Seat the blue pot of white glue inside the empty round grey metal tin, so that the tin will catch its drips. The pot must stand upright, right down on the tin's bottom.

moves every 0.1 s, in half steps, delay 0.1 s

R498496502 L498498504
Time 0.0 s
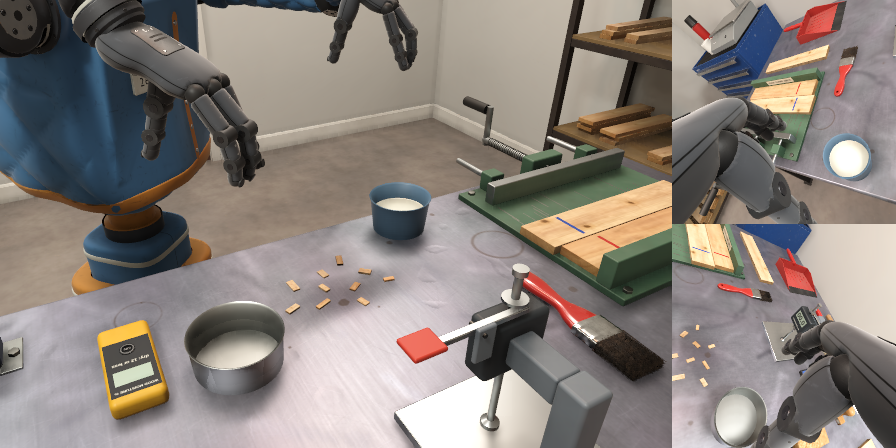C531 R464556377500600500595500470096t517487622i529606624m506607625r482607621e364501366 L512553465500600500405500530096t517513622i529394623m506393625r482393621e498538543

Rt500499499i500502499
Rt500492497i501509496m500505498r500502499
Rt500484492i502516491m500513492r499510495
Rt500480488i502521485m500519487r499513492
Rt500483488i502518486m500518486r498520485 L500496502
Rm500513489
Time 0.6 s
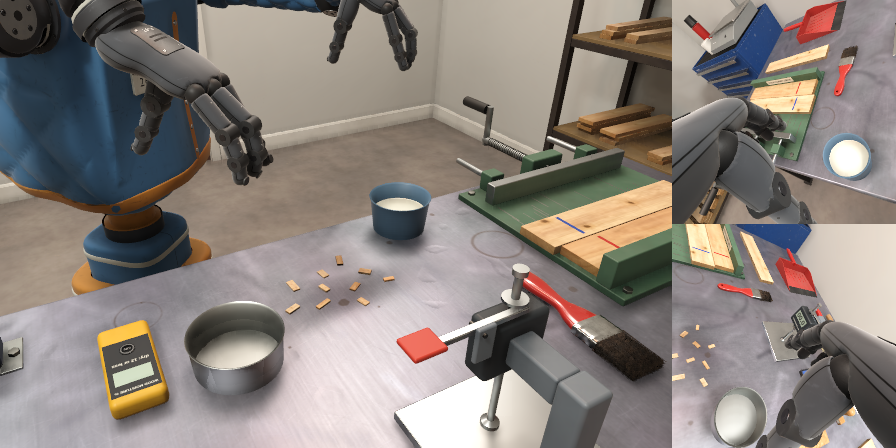C531 R464556377500600501595500470096t517470613i531622615m506622615r481617615e364501366 L512553465500600500405500530096t517513622i529394623m506393625r482393621e498538543

Rt500495495i501505494m500506494
Rr500504496
Rm500501500
hold
R498498502
R496500498
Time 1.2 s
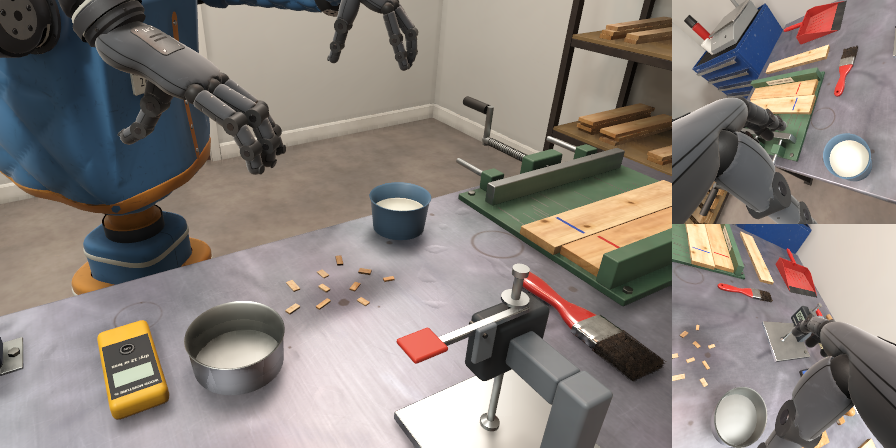C531 R464556377500600501595500470096t517463606i532630606m506631607r480630604e364501366 L512553465500600500405500530096t517513622i529394623m506393625r482393621e498538543

R497500492502502498500
R499502486504502496500
R499506480506502494500e495534490
R500512476506504494500e493546485
R500518474508504495500e495552486
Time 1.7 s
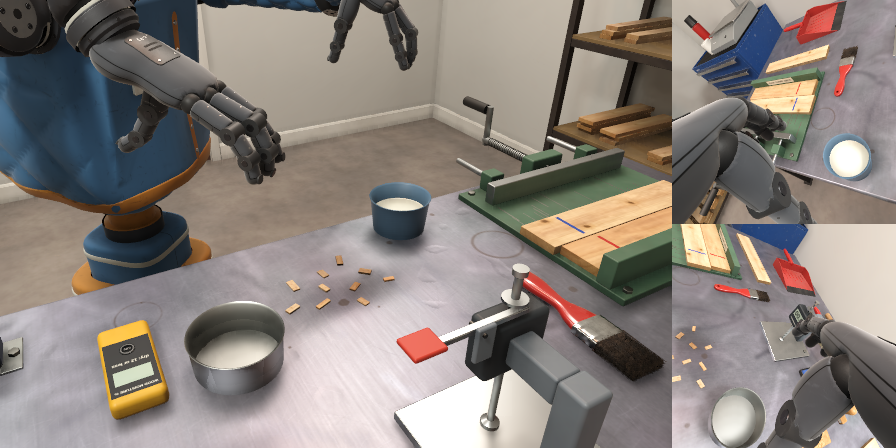C531 R464558373503600505595499468096t517463606i532630606m506631608r480630604e362508364 L512553465500600500405500530096t517513622i529394623m506393625r482393621e498538543

R504524472510502495500e497560486
R508532476510500495500e501568486
R511538481512500495500e507576486
R519544489512498495500e517586487 Le500500502
R526552502512494495500e527594490
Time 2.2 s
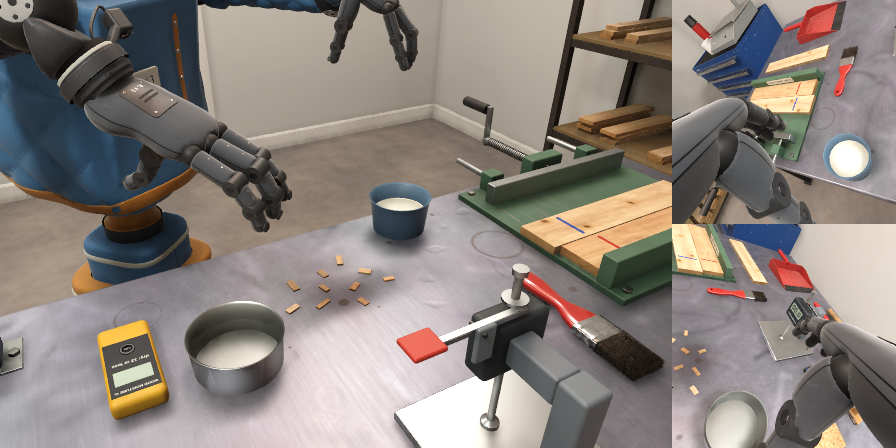C531 R468567367508598516594498467096t517463606i532630606m506631608r480630604e363526361 L512553465500600500405500530096t517513622i529394623m506393625r482393621e498538543

R535558514512490497500e543594493
R546558527512486497500e554592498
R557556544510480497500e566592504
R564556558508478497500e575584511
R571550573506474496500e585572516
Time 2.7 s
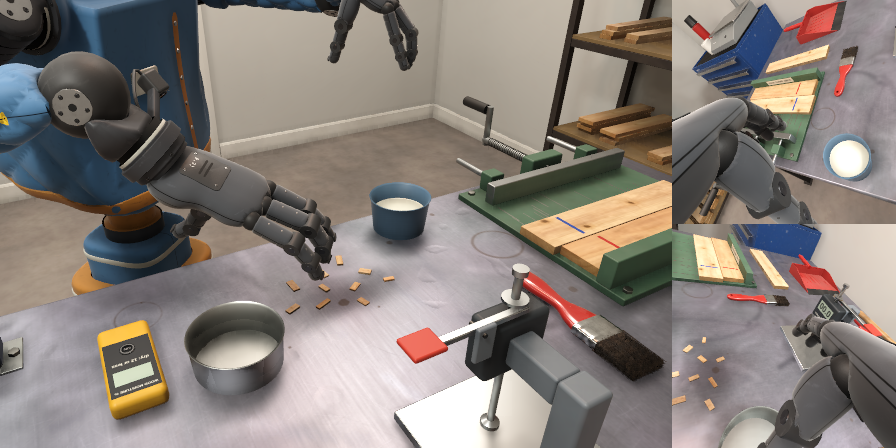C531 R481584374508596528598498480096t517463606i532630606m506631608r480630604e378550361 L512553465500600500405500530096t517513622i529394623m506393625r482393621e498537543

R574542585502472496500e593560520
R576534597500470496500e598550527
R575524607496466496500e602540533
R571516611492464495500e604524537
R567510613490466495500e602512539
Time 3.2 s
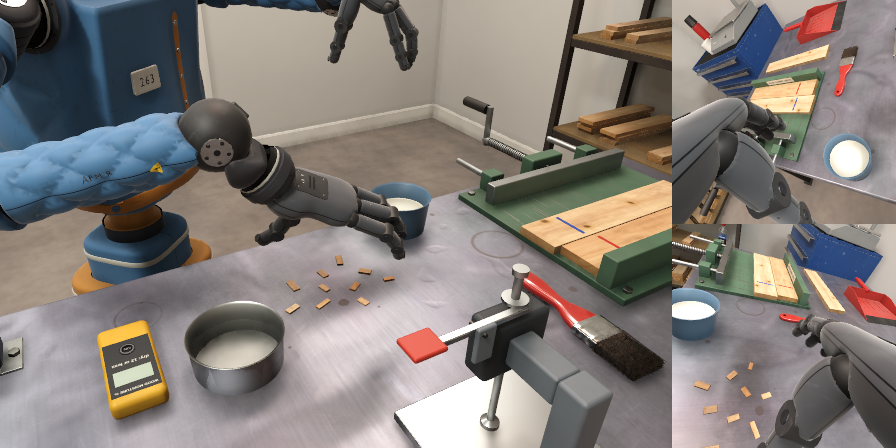C531 R501594399501595530599496510096t517463606i532630606m506631608r480630604e404562368 L512553465500600500405500530096t517513622i529394623m506393625r482393621e498537543

R559502610488466495500e597504543
R551498608484466493500e587496544
R545492601484468493500e581488546
R538490593484470493500e575484545
R531490582482474493500e565482542
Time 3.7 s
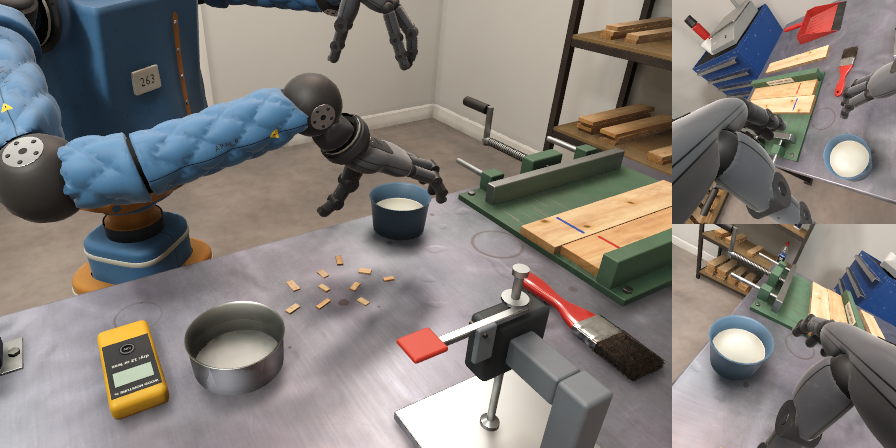C531 R517595427498598517591495541096t517463606i532630606m506631608r480630604e428560379 L512553465500600500405500530096t517513622i529394623m506393625r482393621e498538543

R523490570484478495500e555482540 L498498502
R518488559486480495500e546484537
R513490547488484495500e536486530
R508492535490488495500e527488522
R505494522494492498500e517492515
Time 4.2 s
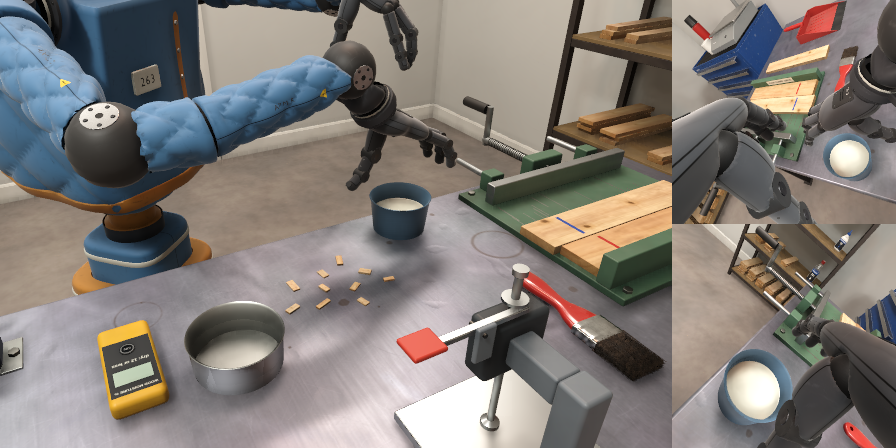C531 R523593442500600504582498558096t517463606i532630606m506631608r480630604e438556387 L512553465500600500405500530096t517513622i529394623m506393625r482393621e498538543

R501494512498496498500
R500496504
hold
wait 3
R496496502
R496494502
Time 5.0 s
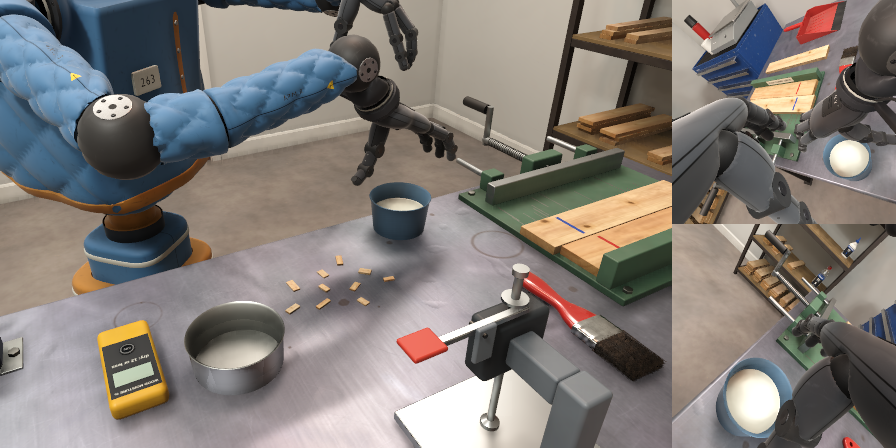C531 R524593445501600502579498561096t517463606i532630606m506631608r480630604e440555388 L512553465500600500405500530096t517513622i529394623m506393625r482393621e498538543

R496494502
hold
hold
R498500502t500501501i500498502m500498502r500499502
R500504502i500499501m500499501r501495505
R500508502t500505504i500497502m500497501
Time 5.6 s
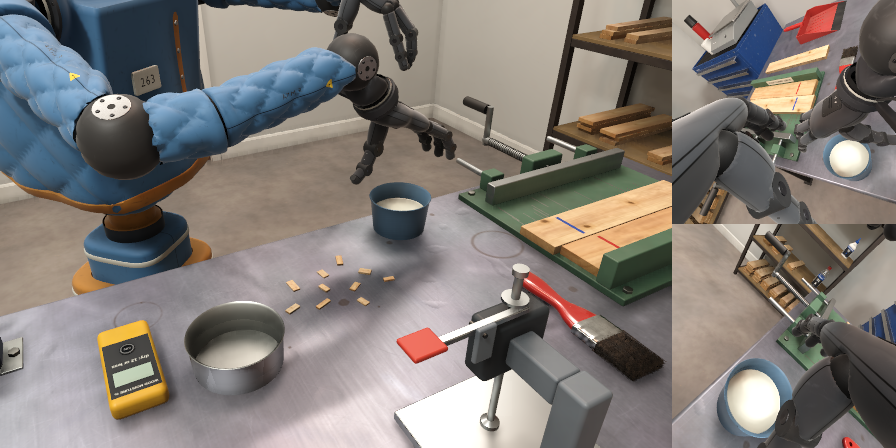C531 R523593445501600502579498561096t517463607i532629607m506631608r480630605e440555388 L512553465500600500405500530096t517513622i529394623m506393625r482393621e498538543

R500512504t500504503i500496504m500495504
R502516506t500504502m500495504r500496503
R502518506498500500500t500503502i500497503m500496504r501495504
R502518506t500504505i499495504m500495504r501495504
R502520506t500504505i499494504m500495504r501495504
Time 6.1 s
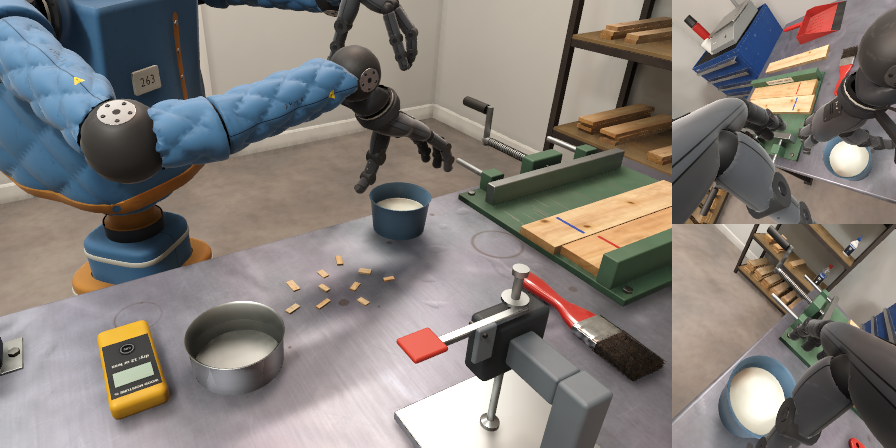C531 R524598446501600501579499561096t517469611i531624611m506625613r480622611e440557390 L512553465500600500405500530096t517513622i529394623m506393625r482393621e498538543

R500520506t500505504i499495504m500495504r500496503
R500518506t500504502i499495504m500495504r501495504
R500516506i500496503m500495503
R500514506t500505502i499495504m500494504r501494503
R500510504t500508503i499494503m500495503
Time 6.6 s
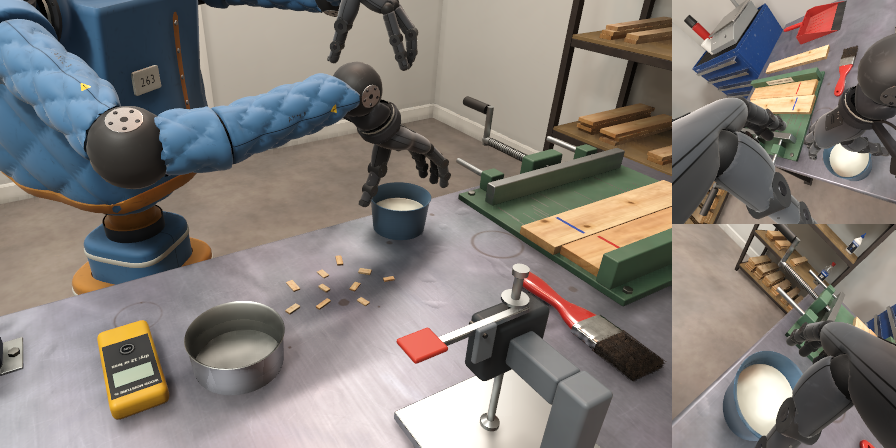C531 R525603447501600501579499561096t517474616i530617617m506618619r481616616e440560391 L512553465500600500405500530096t517513622i529394623m506393625r482393621e498538543

R500506502t500497499i500498501m500499500
Rt500503501i500494502m500497501
Rt500501500i500499501m500499501
Rt500501499
Rt500501500
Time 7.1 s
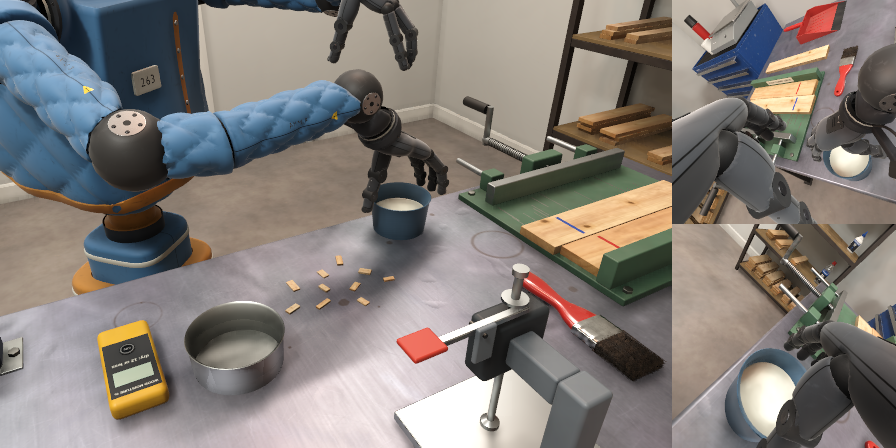C531 R525605447501600501579499561096t517480618i530611620m506612622r482612618e440561392 L512553465500600500405500530096t517513622i529394623m506393625r482393621e498538543

Rt500502501
R500498502
R500500504
R500502504
R500502504
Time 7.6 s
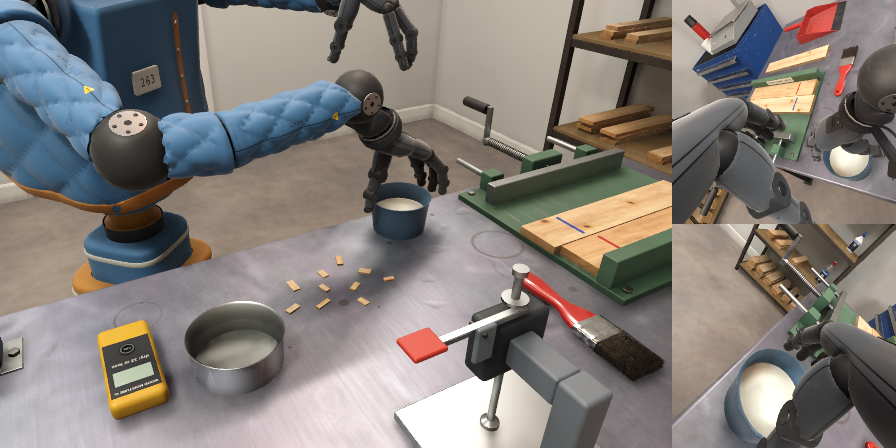C531 R526605448501600501579499561096t517482619i530612620m506613622r482612618e440561392 L512553465500600500405500530096t517513622i529394623m506393625r482393621e498538543

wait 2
Rt500502501i500498501m500498501r500499501
Rt500504501i500497501r500498502
Rt500502501i500498501m500498501r500500501
Rt500504501i500497501m500498500r500499501
Rt499499500i500499501m500498501r500497501
Rt499501501i501500500m500499500
Rt500505502i500497501m500498501
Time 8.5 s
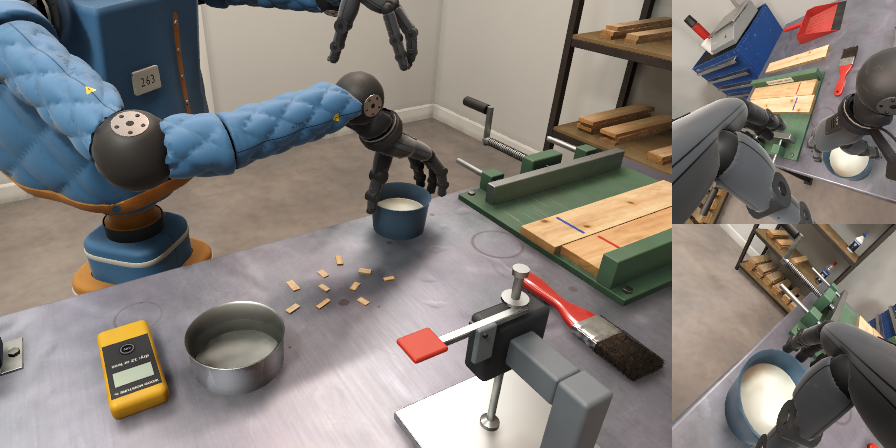C531 R526606448501600501579499561096t517486621i529608622m506609623r482610620e441561393 L512553465500600500405500530096t517513622i529394623m506393625r482393621e498538543

Rt500502501i500499501m500501500r500499501
Rt500506502i500496502m500498501
R500496502t500511502i500493502m500496501r500495501
Rt500512502
Rt500515503i500492502m500496501
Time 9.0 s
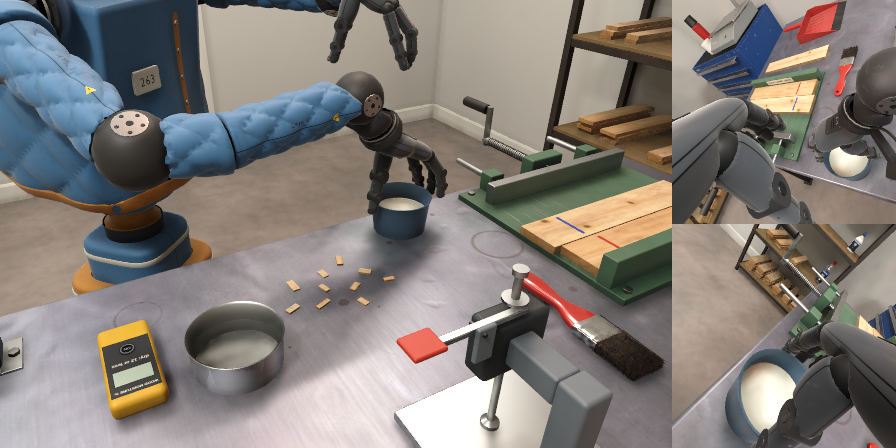C531 R526606448501600501579499561096t517490622i529605624m506606624r482605621e441561393 L512553465500600500405500530096t517513622i529394623m506393625r482393621e498538543

Ri500491502
Rt501519504i499484504m500489501r500496500
Rr501493500
Rm500491500
Rt502521504
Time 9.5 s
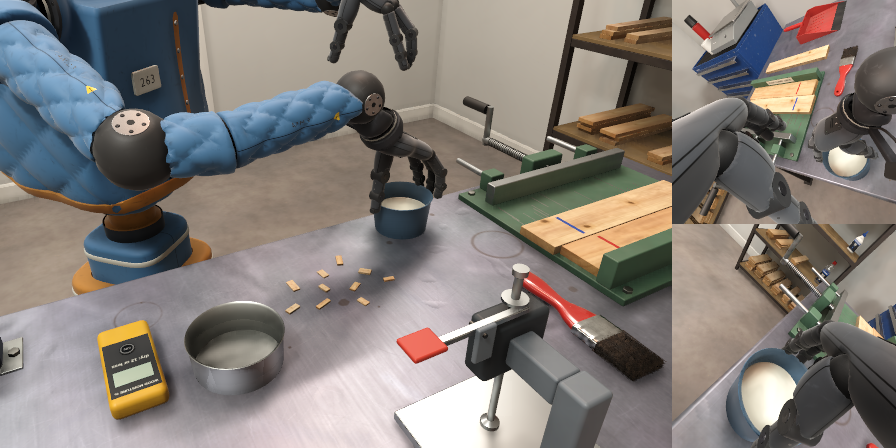C531 R526605448501600501579499561096t516490623i529604624m506604625r483600621e441561393 L512553465500600500405500530096t517513622i529394623m506393625r482393621e498538543

hold
hold
R496496500
R496494500
R498488500
R500482500
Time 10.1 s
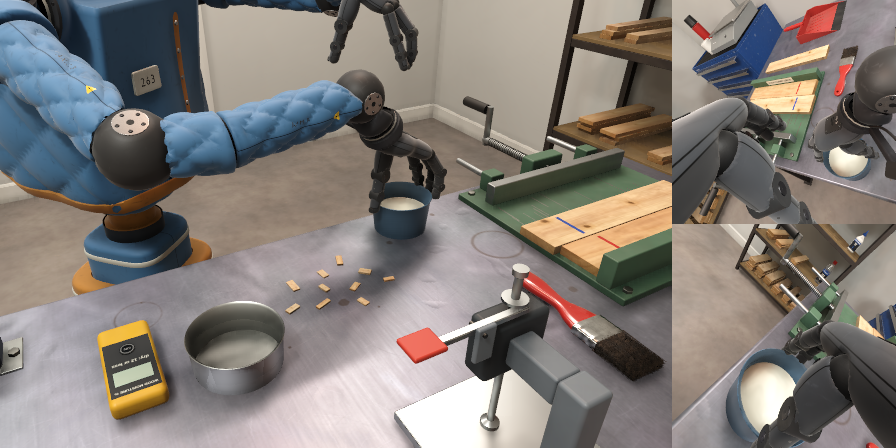C531 R526605448500600501579499561096t516490623i529604624m506603624r483597621e441561393 L512553465500600500405500530096t517513622i529394623m506393625r482393621e498538543

R500478500
R498478500
R496476500
R496478500
R498484500
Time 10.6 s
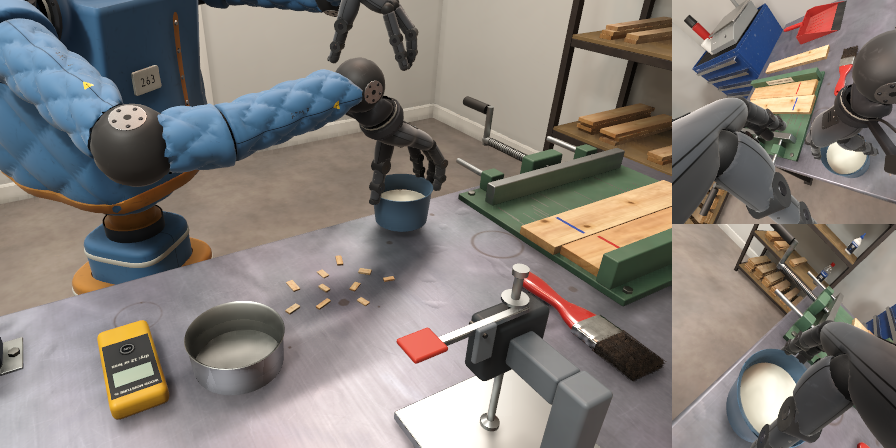C531 R526600447501600501579499561096t516490623i529604624m506603624r483597621e441559392 L512553465500600500405500530096t517513622i529394623m506393625r482393621e498538543

hold
R498494502
R498494502
hold
hold
R496496498
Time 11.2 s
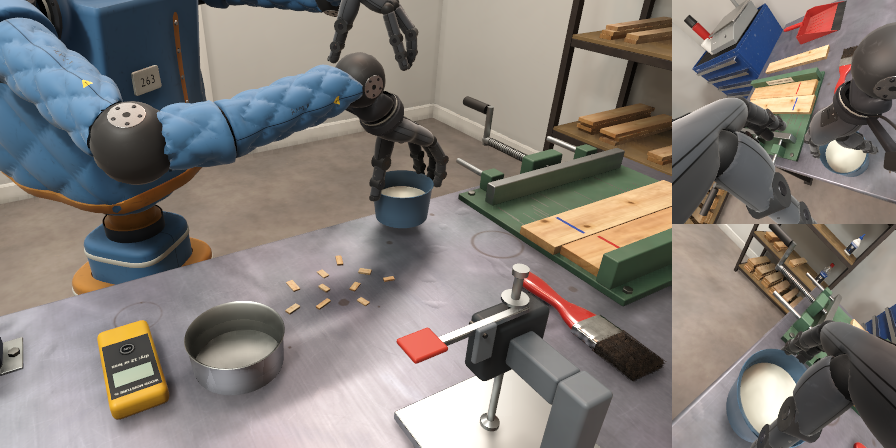C531 R526599447501600501579499561096t516490623i529604624m506603624r483597621e441558392 L512553465500600500405500530096t517513622i529394623m506393625r482393621e498538543

R492496495500502500500
R489494489
R485492485500502500500
R479488479500504500500
R478486474500504500500
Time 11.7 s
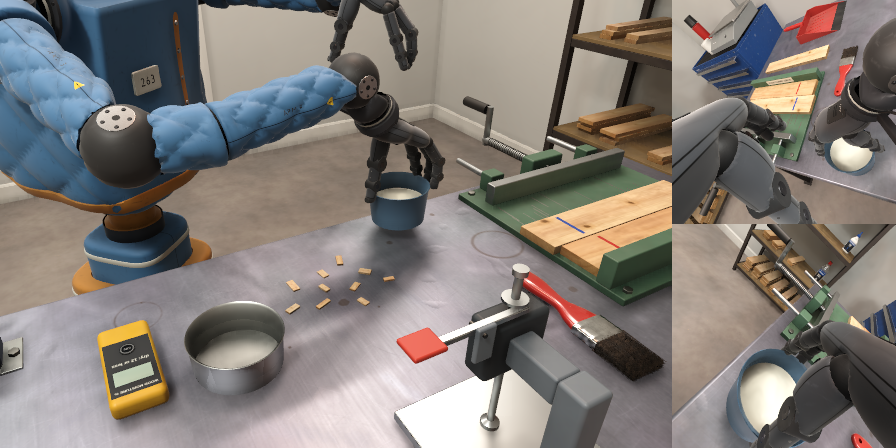C531 R523598443501600501581499559096t516490623i529604624m506603624r483597621e438558388 L512553465500600500405500530096t517513622i529394623m506393625r482393621e498538543

R474484470500506500500e478490472
R472484466500506500500t503521504i499487503m499493501
R470484462500506500500
R467486460500506500500
R465484456500508500500
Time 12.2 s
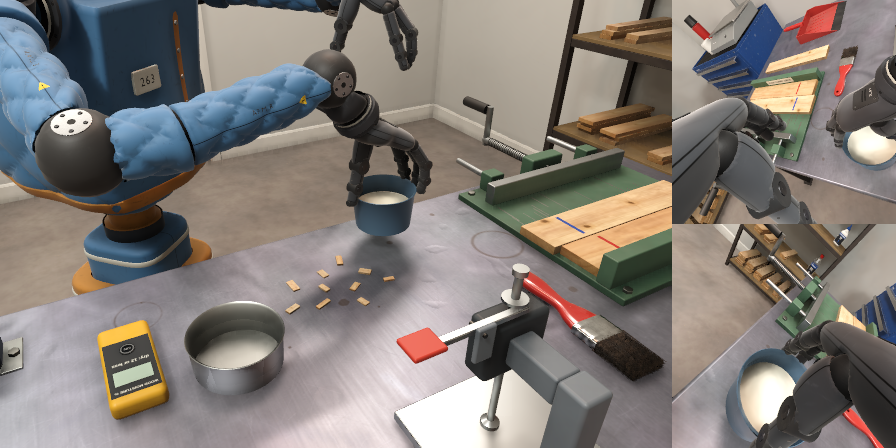C531 R515595433501600501584498554096t518490623i529604624m506603625r483596621e429556379 L512553465500600500405500530096t517513622i529394623m506393625r482393621e498538543

R463482451500508500500
R461482449500508500500
R459484447500508502500
R458486445500508502500t500520504m499493501
R458486445500510500500
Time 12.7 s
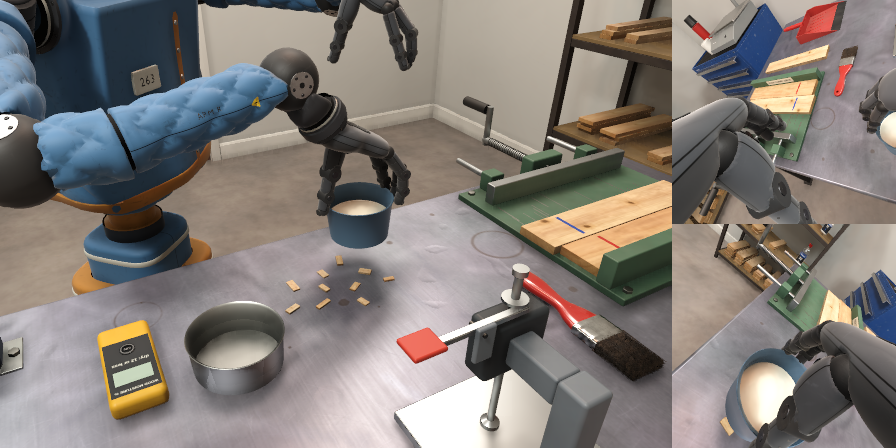C531 R506592420501600501588499548096t518490623i529604624m506603625r483596621e419555372 L512553465500600500405500530096t517513622i529394623m506393625r482393621e498538543

R458486445500510500500
R456488445500508500500e446480472
R456488441498508500500e446476474
R458488441498510502500
R458488443500510500500
